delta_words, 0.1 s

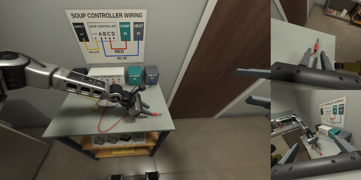R 298 159 183, -89 14 43, 43 -3 90, 110. L 67 412 266, 71 70 8, 11 0 -99, 30. Base. Camera 1305, 0 70 71, 100 0 0

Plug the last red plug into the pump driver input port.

R right 0 L right 4 down 7 near 1 cw 3 B500500500
